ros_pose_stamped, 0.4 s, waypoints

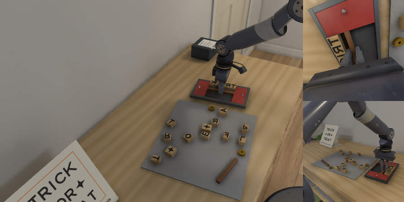R 619 -9 822, 0 0 -100, -35 94 0, 16. Camera 138 851 1553, 58 -52 -63, -71 -70 -7
pose: {position: {x: 0.6192, y: -0.0089, z: 0.8217}, orientation: {x: 0.180, y: -0.984, z: -0.001, w: 0.000}}
gripper: {position: 0.0162}

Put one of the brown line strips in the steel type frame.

pose: {position: {x: 0.6196, y: -0.0099, z: 0.8251}, orientation: {x: 0.180, y: -0.984, z: -0.001, w: -0.001}}
gripper: {position: 0.0277}
